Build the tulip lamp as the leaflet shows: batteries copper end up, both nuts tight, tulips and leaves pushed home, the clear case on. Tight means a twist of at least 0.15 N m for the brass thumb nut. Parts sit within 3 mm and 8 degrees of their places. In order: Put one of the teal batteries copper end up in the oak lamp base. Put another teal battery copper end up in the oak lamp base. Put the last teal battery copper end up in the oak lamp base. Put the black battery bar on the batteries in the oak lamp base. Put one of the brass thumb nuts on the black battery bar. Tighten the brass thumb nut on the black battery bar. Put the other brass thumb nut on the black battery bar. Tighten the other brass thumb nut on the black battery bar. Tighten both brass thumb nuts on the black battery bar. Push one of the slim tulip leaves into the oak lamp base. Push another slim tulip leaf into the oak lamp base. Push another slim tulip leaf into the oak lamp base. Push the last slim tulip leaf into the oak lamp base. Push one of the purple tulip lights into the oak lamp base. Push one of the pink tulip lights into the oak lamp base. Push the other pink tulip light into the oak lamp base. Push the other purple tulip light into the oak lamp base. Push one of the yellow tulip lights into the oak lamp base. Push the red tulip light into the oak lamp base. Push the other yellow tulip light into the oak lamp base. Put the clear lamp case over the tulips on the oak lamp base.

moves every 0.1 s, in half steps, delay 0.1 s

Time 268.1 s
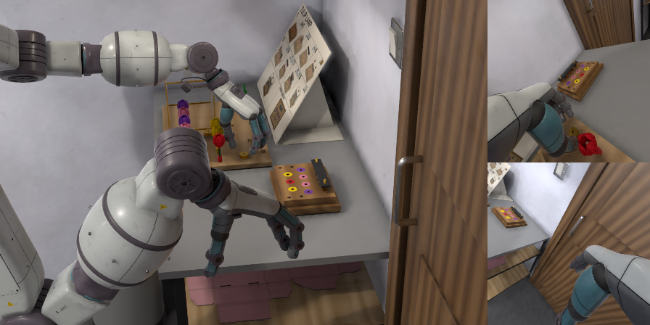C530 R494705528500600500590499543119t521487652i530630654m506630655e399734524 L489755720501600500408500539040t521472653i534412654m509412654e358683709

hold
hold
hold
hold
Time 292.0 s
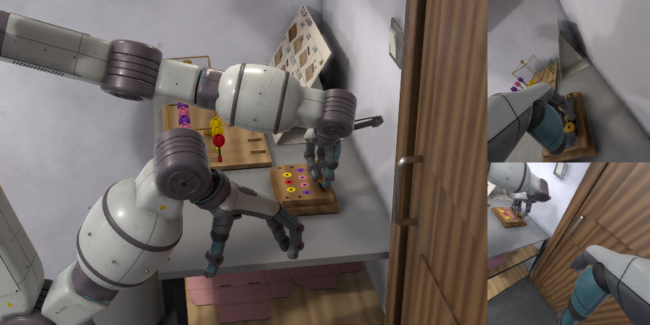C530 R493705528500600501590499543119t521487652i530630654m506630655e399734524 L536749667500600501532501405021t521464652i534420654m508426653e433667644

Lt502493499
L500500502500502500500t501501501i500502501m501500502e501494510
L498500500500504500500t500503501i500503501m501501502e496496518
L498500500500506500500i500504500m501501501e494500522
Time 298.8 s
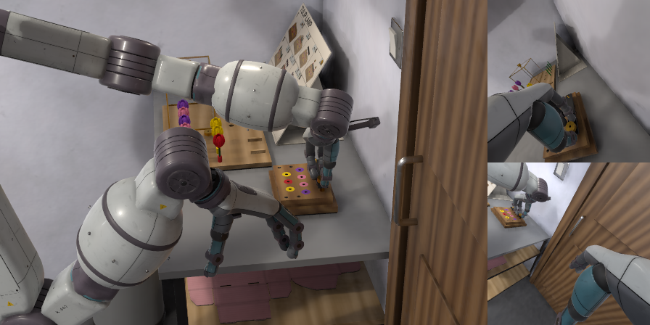C530 R494705528500600501590499543119t521487652i530630654m506630655e399734524 L536748667499600501519501402017t522461653i534423655m509424654e428669656

L496500498498590500500t503476492i498514495m499509496
L494500497498604500500t503476491i497516494m500509495
L494500499498610500500t502474490i497518494m500511495e421490621
L496500500496612502500t501476491i497517494m500510496
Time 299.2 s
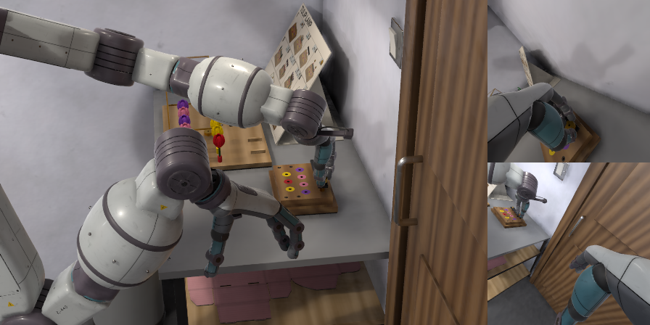C530 R494705528500600501590499543119t521487652i530630654m506630655e399734525 L535748667499600502456502410012t523457652i534423655m509427653e414669680

L496500502496610502500e436474591
L498500502496600500500t500478492m499509496
L500500500496586500500t500480493i497516495e471464552
L502500500496576500500t499482494i497515495m499508497
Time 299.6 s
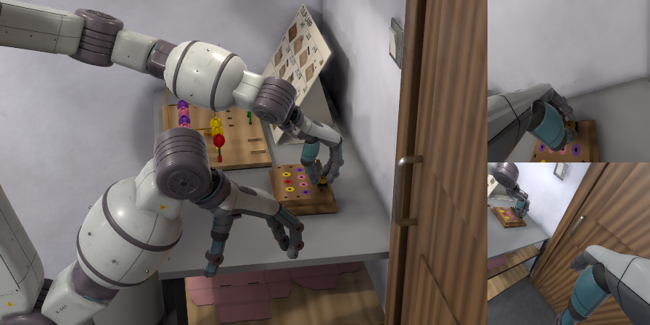C530 R493705528500600501590499543119t521487652i530630654m506630655e399734525 L535749667499600502407500464012t523457652i535423655m509427653e405663694

L502500500496568500500m500508497e496468520
L502500500496560500500t500482494i497514495
L502500502496554500500t501483494i497513496
L502500502498552500500m500507497
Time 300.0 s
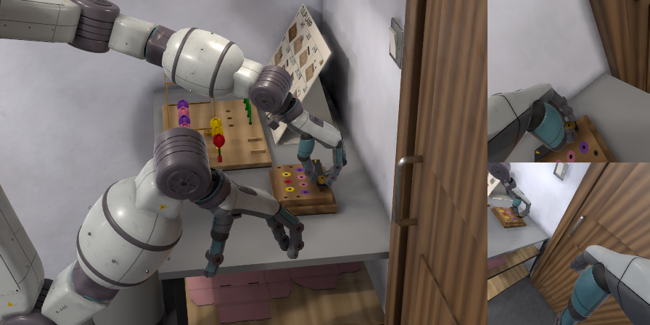C530 R494705528500600501590499543119t521487652i530630654m506630655e399734524 L536749668499600502401499511012t522458652i534424655m508427653e405658696

L502500502498552500500
L502500502498554502500t500484495
L504500502500556502500i498512496m500506498
L504500502500556500500
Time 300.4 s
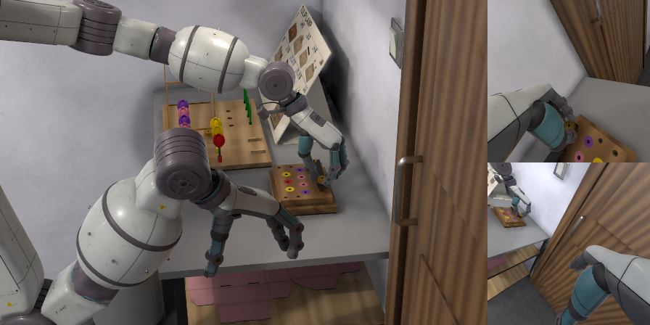C530 R493705528500600500590499543119t521487652i530630654m506630655e399734524 L536748668499600501412499548012t522458652i534424655m508427653e408662691

L504500502500558500500
L504500500500560502500
L506500499502558502500
L504500498502538502500t499485495m500504498
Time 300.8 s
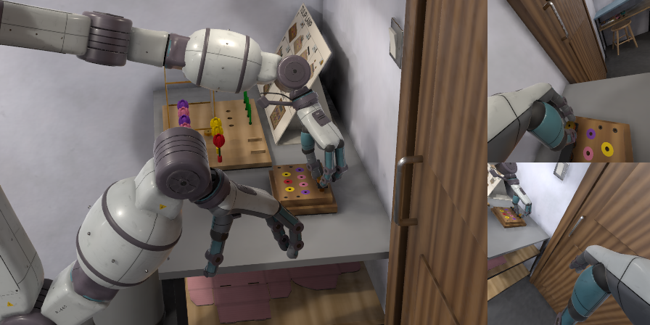C530 R493705528501600500590499543119t521487652i530630654m506630655e399734524 L536748668500600500440500580012t522459653i534424655m508427653e419663677

Li498511496
hold
hold
L502498500500496500500t500488497i498508498m500503499
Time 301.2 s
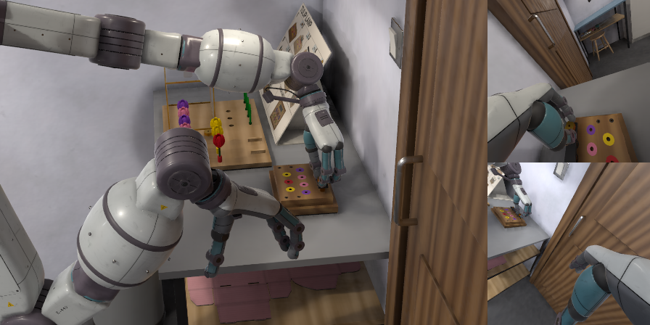C530 R493705528500600500590499543119t521487652i530630654m506630655e399734524 L536748667500600500449500586013t522459653i535425654m508427653e422662673

L502498500500494500500t500496499i499503499m500502499
L500496500500488500500t500501500i500499500m500500499
L500494502500478500500m500499500e470500545
L498494504500458500500i500499500
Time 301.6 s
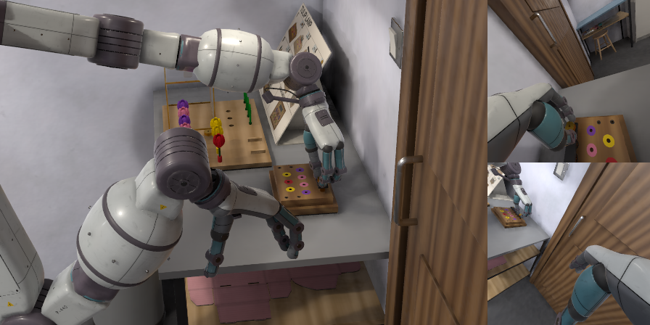C530 R494705528500600501590499543119t521487652i530630654m506630655e399734525 L536748667499600501444499583016t521461653i535424655m508426653e418663678

L496496504500440500500t501500500i500499500m500499500
L494498501500436498500t501502500i499498500m500497500
L496500500500440498500t501503500i499498500m500497500e457480556
L496500498498444498500i499498499m500497500
